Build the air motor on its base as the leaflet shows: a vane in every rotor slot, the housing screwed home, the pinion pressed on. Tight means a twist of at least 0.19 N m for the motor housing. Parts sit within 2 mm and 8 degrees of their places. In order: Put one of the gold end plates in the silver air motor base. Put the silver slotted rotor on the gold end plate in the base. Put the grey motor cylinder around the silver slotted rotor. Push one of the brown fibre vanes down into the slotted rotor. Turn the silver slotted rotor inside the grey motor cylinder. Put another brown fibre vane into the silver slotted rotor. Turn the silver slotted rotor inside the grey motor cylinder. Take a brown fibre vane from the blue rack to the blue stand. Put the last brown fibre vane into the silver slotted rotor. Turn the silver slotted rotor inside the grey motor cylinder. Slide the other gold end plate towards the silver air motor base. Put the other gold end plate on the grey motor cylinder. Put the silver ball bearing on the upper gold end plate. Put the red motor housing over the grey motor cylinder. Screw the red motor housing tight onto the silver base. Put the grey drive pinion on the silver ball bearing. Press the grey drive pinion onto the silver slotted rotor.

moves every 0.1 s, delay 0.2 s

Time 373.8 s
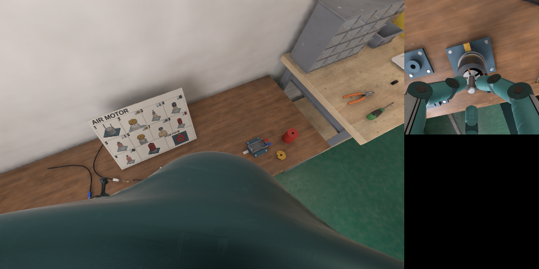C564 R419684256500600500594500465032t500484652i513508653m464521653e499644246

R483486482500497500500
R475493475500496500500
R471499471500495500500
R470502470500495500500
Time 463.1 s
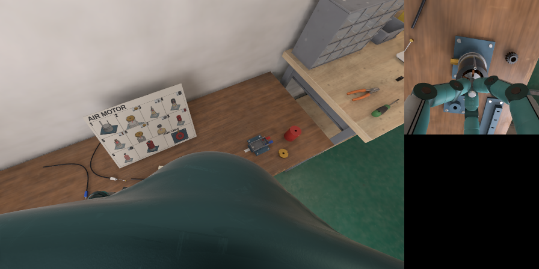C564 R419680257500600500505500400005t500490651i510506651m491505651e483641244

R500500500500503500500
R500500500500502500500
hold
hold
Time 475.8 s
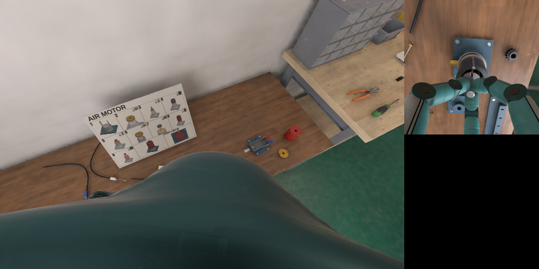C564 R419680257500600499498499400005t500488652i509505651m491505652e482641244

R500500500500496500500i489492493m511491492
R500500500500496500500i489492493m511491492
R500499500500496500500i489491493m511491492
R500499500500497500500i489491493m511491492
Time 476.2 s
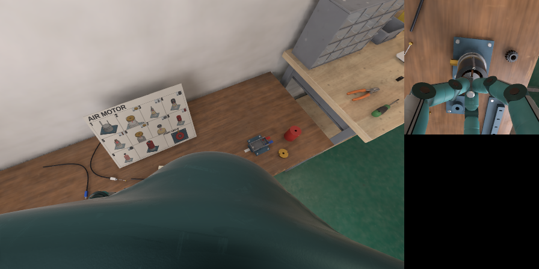C564 R419680257500600499502499400005t500488652i509505651m491505651e482641244

R500499500500498500500t500508496i489491493m511491492
Ri489491493m511491493
Ri489491493m511491493
Ri490491493m511491493
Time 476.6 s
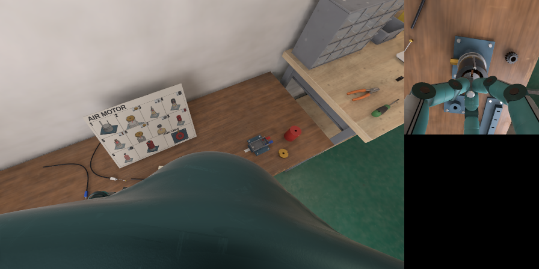C564 R419680257500600499506499400005t500488652i509505652m491505651e483641244

Ri490491493m511490492
Rt500506497i492493494m508493494
Rt500502499i497498498m503497498
Rt500499500i501500500m499500500
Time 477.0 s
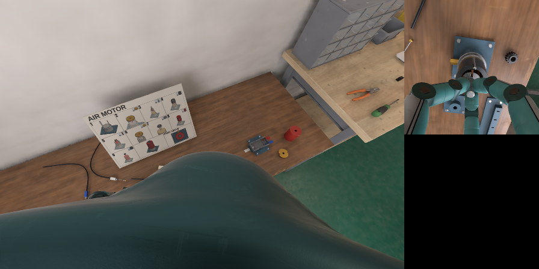C564 R419680257500600499506499400005t500488652i509505652m491505652e483641244

Rm499501500
Rt500498500i501501500m499501500
Rt500497500i502501500m498501500
Rt500494500i506504500m495503500
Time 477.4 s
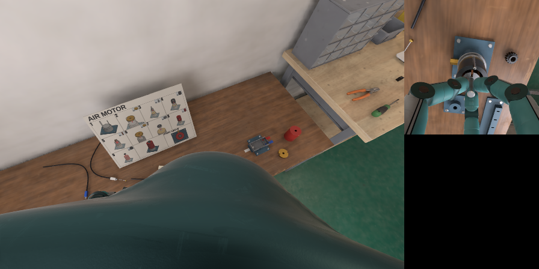C564 R419680257500600499506499400009t500487652i510506652m489506652e483641244

Rt500489500i511506500m490506500
Rt500485500i515508500m486508500
Rt500482501i516509501m484509501
Rt500482501i517510501m483510501
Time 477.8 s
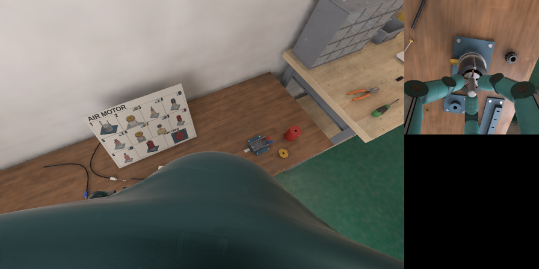C564 R419680257500600499506499400026t500478652i518510652m482510652e483641244

Rt500489500i512507500m488507500
hold
hold
Rt500499500
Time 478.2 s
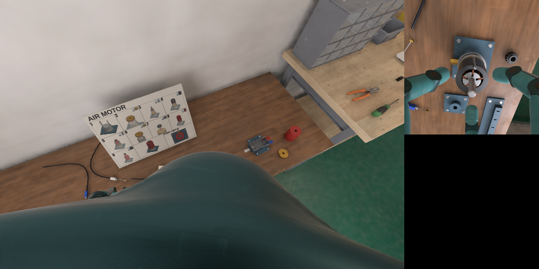C564 R419680257500600499506499400065t500459652i535520653m465520653e483641244

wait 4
R500498500500498500500
R500495500500496500500
R500491500500492500500
R500489499500489500500
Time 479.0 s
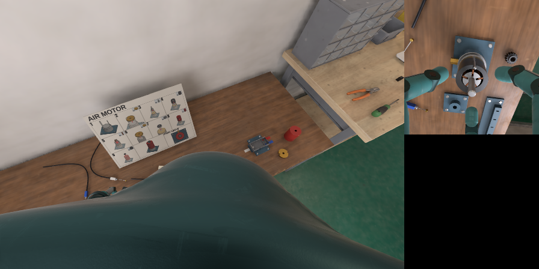C564 R419679257500600499508499400068t500458652i537521652m463521652e483641244

R500487499500488500500
R500487500500489500500
R499490500500491500500
R500494500500493500500
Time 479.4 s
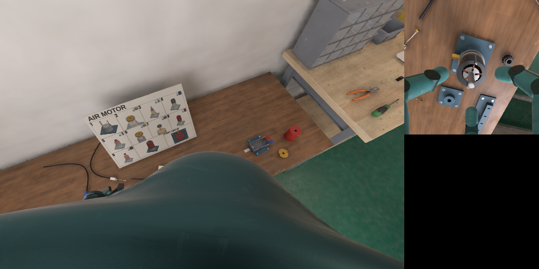C564 R419675256500600500522499402068t500458652i537521652m463521652e484641244

R500497500
hold
hold
R501498504500501500500
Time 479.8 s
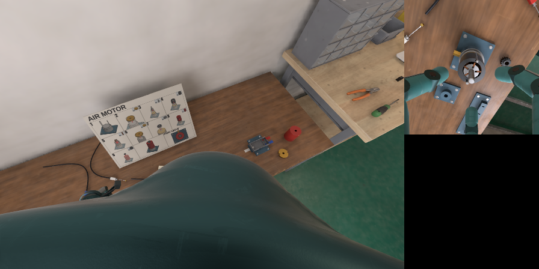C564 R419672257500600500530499405068t500458652i537521652m463521652e484641244

R502495508500502500500
R504492515500504500500
R506490521500506500500
R509489529500508500500
R511488535500511500500
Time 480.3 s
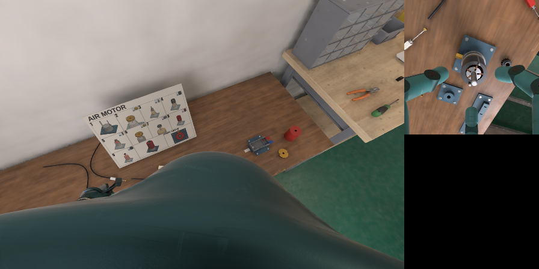C564 R419671260500600499527499404068t500458652i537521652m463521652e484641245

R515489543500514500500
R519491549501516500500
R522494552501517500500
R523496552501517500500
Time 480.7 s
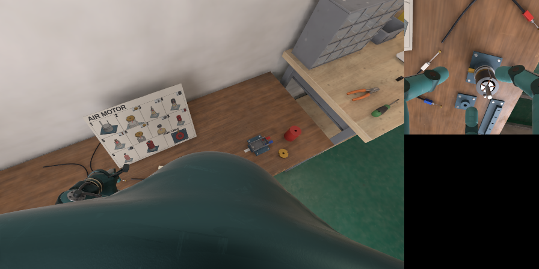C564 R425665276500600499509499400068t500458652i537521652m463521652e483641250

R526498550500517500500
R529499547501518499500
R534499544501518499500
R539499541501518499500
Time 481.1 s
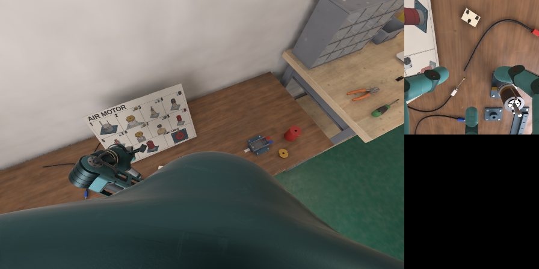C564 R434664295499600499488499401068t500458652i537521652m463521652e483641255

R542500539501518500500
R543501537501518500500
R544500535501518499500
R545499532500518499500
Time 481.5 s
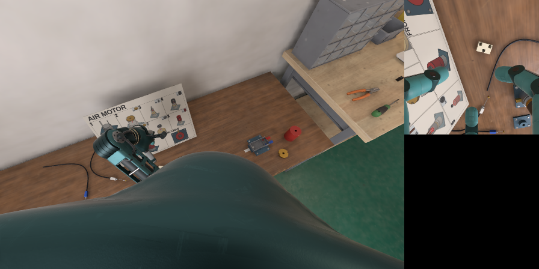C564 R449664312499600499463499407068t500458652i537521652m463521652e486641261

R547500529500517499500
R549501527501517500500
R550501526501517500500
R550500525501517499500
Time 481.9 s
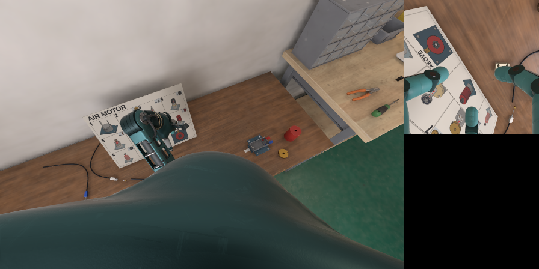C564 R468664326499600499441499419068t500458652i537521652m463521652e490640266

R550500522500516499500
R551501519500516499500
R553501515500516499500
R554501512501515499500
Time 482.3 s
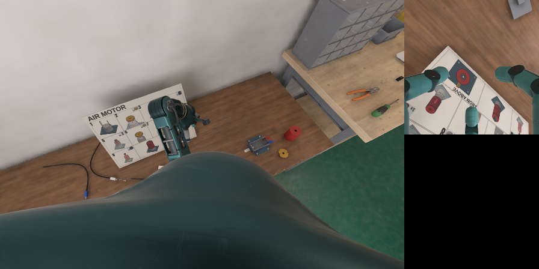C564 R491664337499600499422499438068t500458652i537521652m463521652e497639273

R555501511501515499500
R554501512500515499500
R554501512500515499500
R554502510500515499500
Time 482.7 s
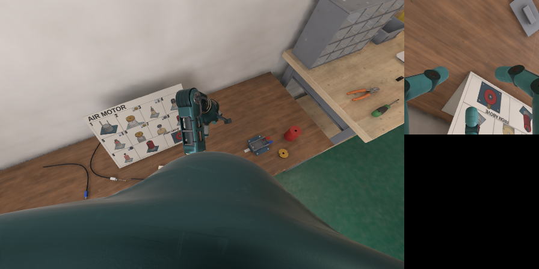C564 R510665341499600500411499454068t500458652i537521652m463521652e502639276

R554504505501515499500
R555506501500514499500
R555506497500514499500
R555506494500514500500
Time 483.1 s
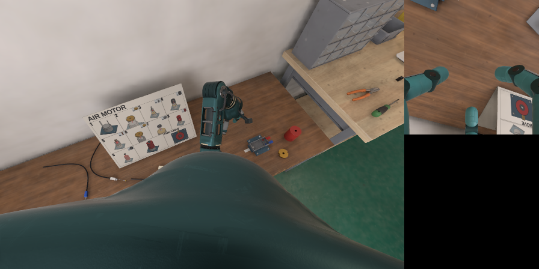C564 R533666345499600500403499474068t500458652i537521652m463521652e509636281

R555506493501514499500
R555506492500514499500
R554507490500513499500
R553509487500513499500
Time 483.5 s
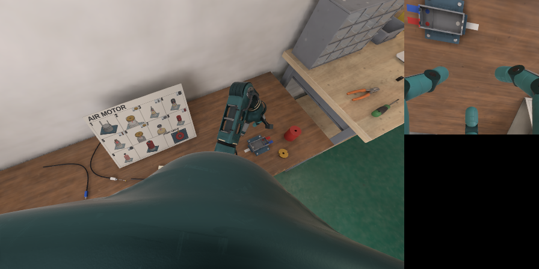C564 R556668343499600500400499494068t500458652i537521652m463521652e518634284

R551511482500512499500
R549513478500511499500
R548513474501510499500
R547514471501510500500
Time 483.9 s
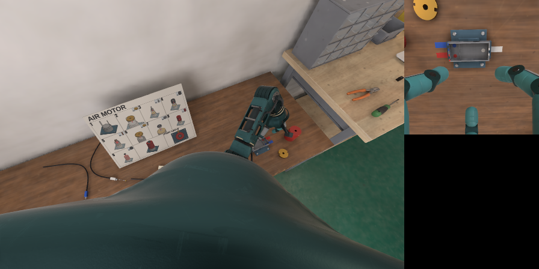C564 R578672338499600500401499512068t500458652i537521652m463521652e528631285

R544516471500510500500
R540519475500509499500
R531524483500507499500
R522528490500505499500
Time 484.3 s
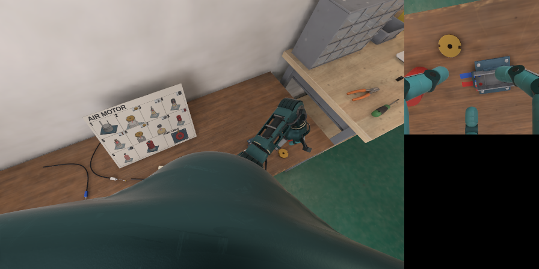C564 R597678327498600500404498527069t500458652i537521652m463521652e537629282

R513528496
R507523499500501499500
R503516501
R502510501
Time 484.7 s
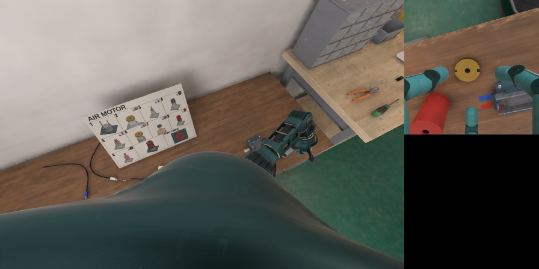C564 R607689322499600500406499534069t500458652i537521652m463521652e543626282

hold
hold
R500500500
hold
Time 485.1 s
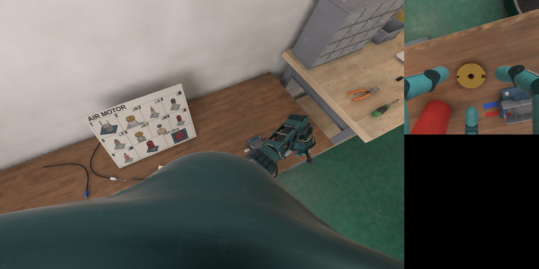C564 R608694322499600500406499534069t500458652i537521652m463521652e545624283

hold
R500503501
R500507501
R500510503
R501513504
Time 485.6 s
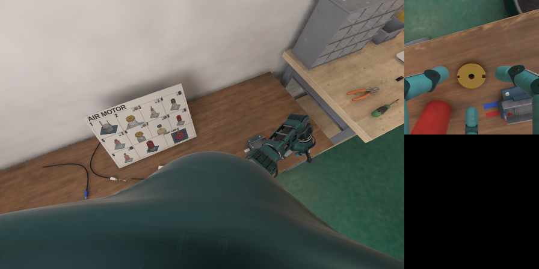C564 R608694322500600500406499534069t500458652i537521652m463521652e545624283

R501514504
R500515503
R499513502
R499510501
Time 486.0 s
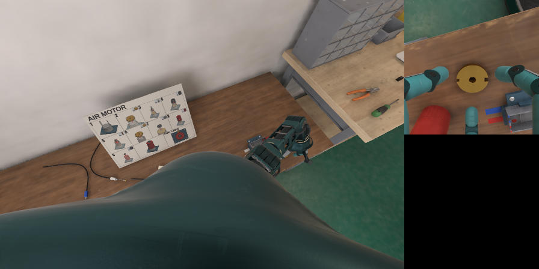C564 R609699323499600500406499534069t500458652i537521652m463521652e547621286

R500506500e502499502
R501503500
hold
hold
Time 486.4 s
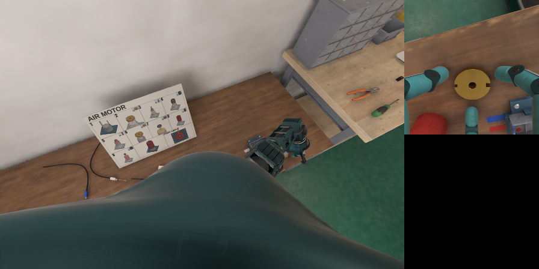C564 R608704324499600500406499534069t500458652i537521652m463521652e549619288

R499501500
hold
hold
Rt500502500i498499500m502499500
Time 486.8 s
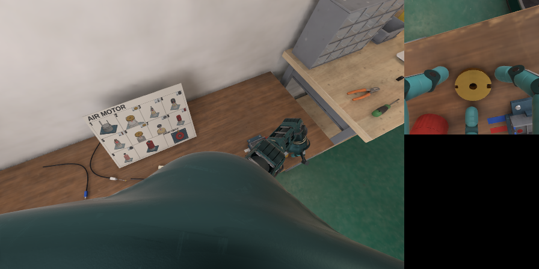C564 R608704324500600500406499534069t500458652i537521652m463521652e549619288

Rt500508500i493496500m507496500
Rt500512500i490494500m510494500
Rt500512500i490494500m510494500
Rt500512500i490494500m510494500
Rt500510500i496498500m510494500
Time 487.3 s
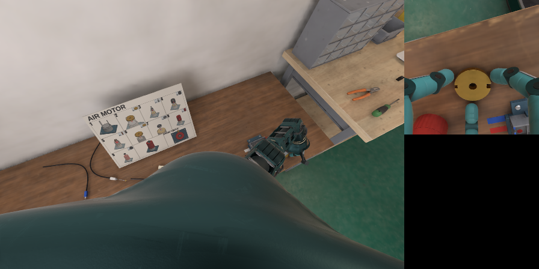C564 R608704324500600500406499534051t500467652i530517652m471517652e549619288

R500500500t500503498i494497497m505497497
Rt500503497i492495496m505497496
Rm504498497
Rt500506499i491495498m507496498
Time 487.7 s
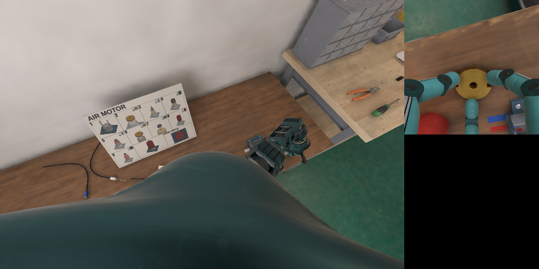C564 R609703324500600500406500534038t500474652i525515652m477513652e549619288

Rt500507499i490494498m509495498
Ri489494497m510494497
Rt500505498i488493496m511494496
Rt500506497i487493495m512493495
Rt500507497i486492494m513492494
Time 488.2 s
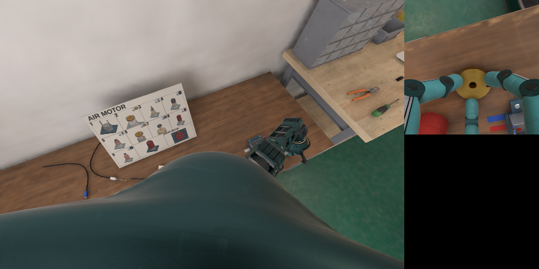C564 R609703324499600500406499534034t500478651i524514652m477513652e549618288

Rt500508497i485491494m514492494
Rt500509496i484491493m515491493
R500502500t500510496i483490493m516491493
R500501500
R500500500
R500499500
R500498501
R500497501t500506498i488493495m511494495
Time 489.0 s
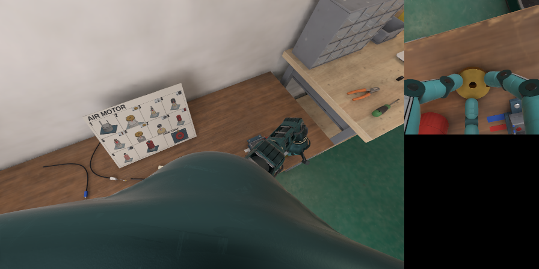C564 R608703324499600500406499534034t500478651i524514652m477513652e549619288

R500495501
R500494500
R500494500
R500495500
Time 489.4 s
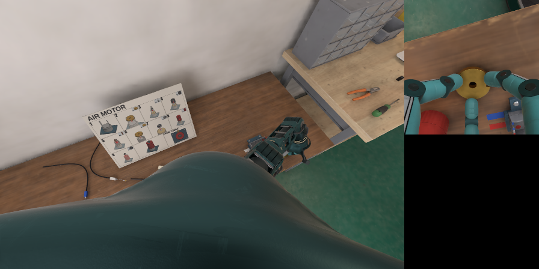C564 R608702324499600500406499534034t500478651i524514653m477513652e548620287

R500497499t500507497i486492494m513493495
R500498499t500508496i484491493m515492493
Rt500510496i483490492m516491493
Rm516491492
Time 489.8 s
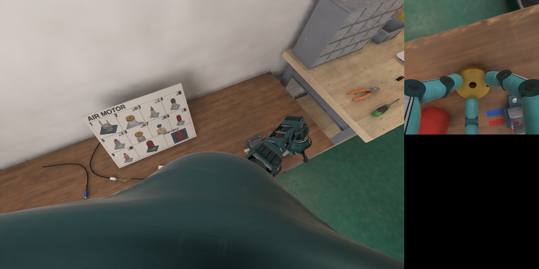C564 R608700324500600500406499534034t500478651i524514653m477513652e547621286

R500499501
hold
hold
hold
hold
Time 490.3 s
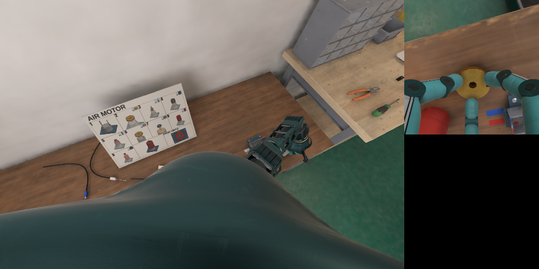C564 R608700324499600500406499534034t500478651i524514653m478513652e547621286

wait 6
R499500499500501500500
R497500498500503500500
R496500497500507500500
R494499496500510500500
R493499495500513500500
R491499494500515500500
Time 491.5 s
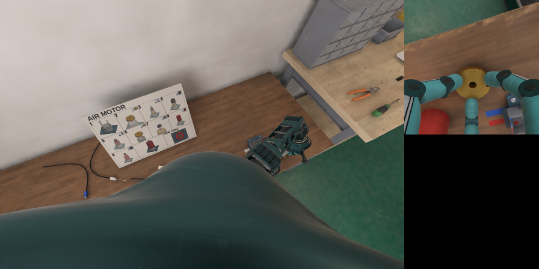C564 R607700323499600500408499539034t500478651i524514653m478513652e547621286

R491499494499517500500
R491499493499517500500
R492500492500517500500
R491500492500518500500
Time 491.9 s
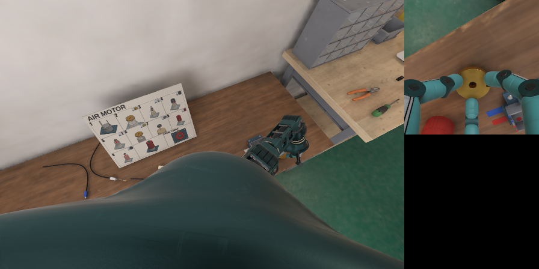C564 R604700321500600500420500559034t500478651i524514653m478513652e545622287

R491500492500518500500
R491499492500517501500
R491500492500517501500
R491499493500517500500
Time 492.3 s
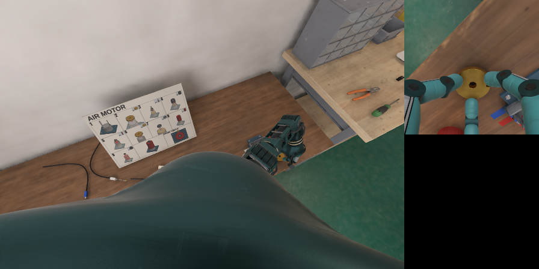C564 R601700318500600501435500576034t500478651i524514653m478513652e545622286

R491499493499517500500
R491499493500517500500
R491500493500518501500
R490500492500518501500
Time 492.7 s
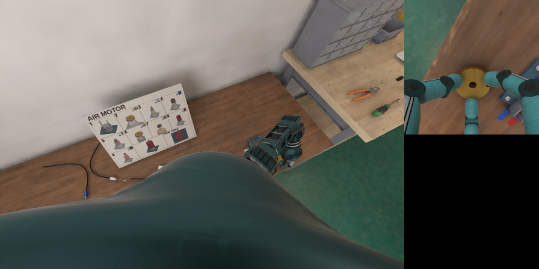C564 R597700315500600500455500589034t500478651i524514653m478513652e544623285

R491499493500517500500
R491499492500517500500
R491499493500517500500
R492500493500515501500
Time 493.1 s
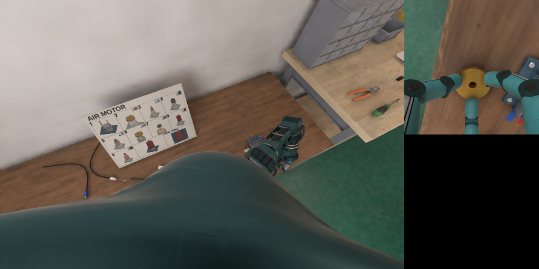C564 R593700312500600501478499598034t500478651i524514653m478513652e544624284

R494503495500512501500
R496507497500509501500
R498507499499506500500
R500505500500503500500
